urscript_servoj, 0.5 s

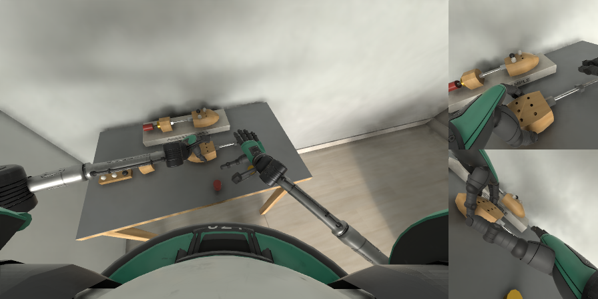R joints -1 31 -38 113 -11 -44 38, 427 -84 831, 31 4 -95, 90 31 31, 96, tips 123 19 41, 27 144 96, 4 153 102, -18 145 98, -40 122 85. L joints 45 48 -83 108 9 -54 107, 450 96 828, 10 -36 -93, -96 -28 0, 76, tips 16 -4 124, 24 -94 125, 7 -95 125, -10 -43 56, -22 -42 51. Torso joints 347. Base. Head 0 54. Camera 87 0 1392, 55 0 -83, 0 -100 0
servoj([-0.0142, 0.5375, -0.6595, 1.9714, -0.1960, -0.7662, 0.6578]) # right
rq_move(0) # right
set_thumb([0.123, 0.019, 0.041]) # right
set_index([0.027, 0.144, 0.096]) # right
set_middle([0.004, 0.153, 0.102]) # right
set_ring([-0.018, 0.145, 0.098]) # right
set_little([-0.040, 0.122, 0.085]) # right
servoj([0.7896, 0.8355, -1.4521, 1.8860, 0.1593, -0.9430, 1.8646]) # left
rq_move(53) # left
set_thumb([0.016, -0.004, 0.124]) # left
set_index([0.024, -0.094, 0.125]) # left
set_middle([0.007, -0.095, 0.125]) # left
set_ring([-0.010, -0.043, 0.056]) # left
set_little([-0.022, -0.042, 0.051]) # left
set_torso([0.347])
set_base([0.000, 0.000, 0.0000])
set_head([0.0017, 0.9506])

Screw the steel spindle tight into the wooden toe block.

servoj([0.0999, 0.3437, -0.7060, 1.9586, -0.2544, -0.8830, 0.6510]) # right
set_thumb([0.124, 0.019, 0.041]) # right
set_middle([0.004, 0.154, 0.101]) # right
set_ring([-0.018, 0.144, 0.099]) # right
servoj([0.7868, 0.8296, -1.4556, 1.8764, 0.1537, -0.9397, 1.8631]) # left
rq_move(93) # left
set_thumb([0.016, -0.050, 0.114]) # left
set_index([0.022, -0.071, 0.125]) # left
set_middle([0.007, -0.072, 0.122]) # left
set_ring([-0.011, -0.043, 0.056]) # left
set_base([0.000, 0.000, 0.0001])
